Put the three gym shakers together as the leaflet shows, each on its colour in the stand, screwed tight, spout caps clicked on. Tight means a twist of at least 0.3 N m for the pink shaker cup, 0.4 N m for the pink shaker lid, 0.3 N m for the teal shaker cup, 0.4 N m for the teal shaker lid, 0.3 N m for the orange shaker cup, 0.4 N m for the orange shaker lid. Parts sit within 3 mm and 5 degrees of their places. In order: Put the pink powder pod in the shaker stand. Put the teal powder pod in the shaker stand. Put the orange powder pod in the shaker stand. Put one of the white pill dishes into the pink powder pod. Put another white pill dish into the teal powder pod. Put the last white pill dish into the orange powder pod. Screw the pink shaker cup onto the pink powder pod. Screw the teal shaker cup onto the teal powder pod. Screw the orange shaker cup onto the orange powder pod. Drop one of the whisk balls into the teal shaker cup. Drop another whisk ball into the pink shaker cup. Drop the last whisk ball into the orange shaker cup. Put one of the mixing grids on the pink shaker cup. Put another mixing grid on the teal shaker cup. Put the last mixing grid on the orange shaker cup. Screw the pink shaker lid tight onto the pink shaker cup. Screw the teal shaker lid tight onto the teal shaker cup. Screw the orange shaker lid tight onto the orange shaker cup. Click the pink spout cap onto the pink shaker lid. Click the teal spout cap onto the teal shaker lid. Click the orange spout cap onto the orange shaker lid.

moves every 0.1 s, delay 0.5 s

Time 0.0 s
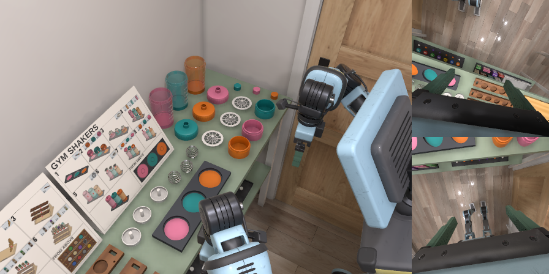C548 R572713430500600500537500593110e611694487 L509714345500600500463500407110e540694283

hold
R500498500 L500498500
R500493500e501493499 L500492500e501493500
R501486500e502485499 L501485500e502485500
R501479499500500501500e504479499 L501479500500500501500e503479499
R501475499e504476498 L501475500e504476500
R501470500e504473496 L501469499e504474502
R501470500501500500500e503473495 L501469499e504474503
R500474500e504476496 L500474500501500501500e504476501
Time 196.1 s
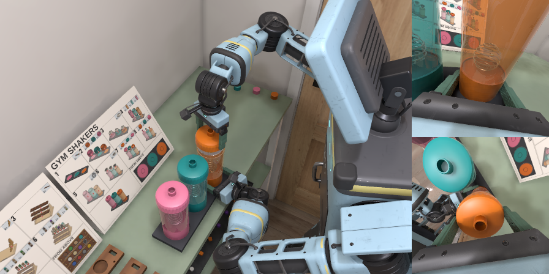C548 R506722450500600500434500576095e553663511 L505771451430523567569500572083e521726349

R500506500
R500503500
hold
hold
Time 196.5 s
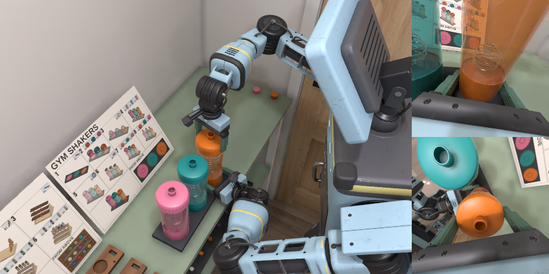C548 R506728451500600500426500568095e553666512 L505771451430523567569500572083e521726349

R500503501500515500500 L500500500500499500500
R500503501500531500500 L500500500500497500500
R500503501500544500500e500495499 L500500500500495500500
R500503500500552500500 L500500500500495500500
R500503500500555500500 L500500500500495500500
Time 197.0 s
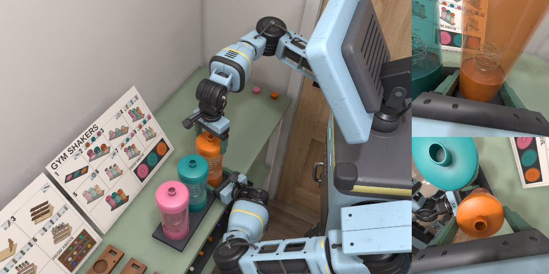C548 R506729451500600500426500568095e553667512 L505772451430523568569500572083e521726349

R500503501500556500500 L499500500500495500500
R500503501500557500500e501495498 L500500500500495500500
R500503501500557500500 L500501500500495500500
R499503501500556500500 L500501500500494500500
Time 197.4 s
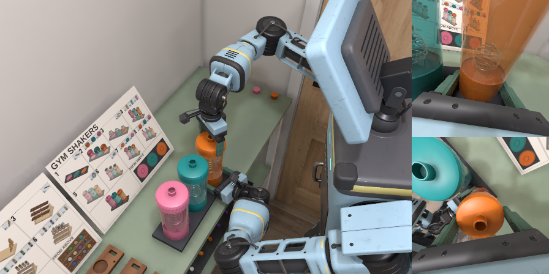C548 R506730451500600500458500591095e553666512 L505772451427523565567500574083e522726350

R500503501500555500500 L500501500500495500500
R500503501500556500500e500494499 L500500500500495500500
R499503501500556500500 L499500500500495500500
R499503501500556500500 L499500500500495500500
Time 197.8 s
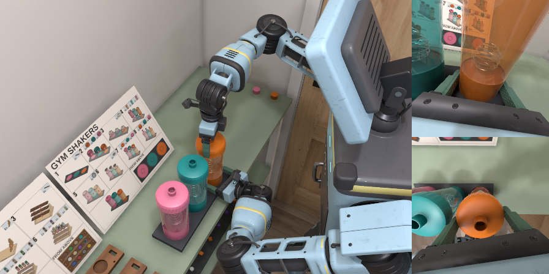C548 R506730451500600500537500593095e553664511 L505771451423523560562500579083e524728352

R500503501500555500500 L499500500500495500500
R500503501500556500500e501493498 L500500500500494500500
R500503501500556500500 L499500500500494500500
R500504501500556500500 L499501500500495500500
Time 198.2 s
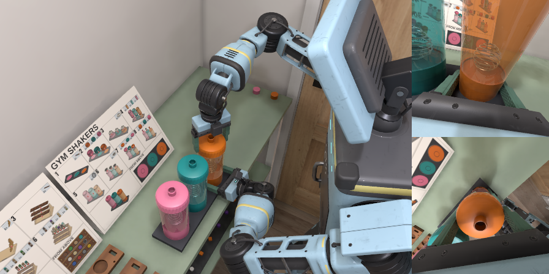C548 R506730451500600500593500537095e553662511 L505772451419523554556500583083e526730354

R500504501501556500500 L499501500500495500500
R500503501500555500500e500492497 L499500500500495500500
R500503501500556500500 L499500500500495500500
R500503501501556500500 L499500500500495500500
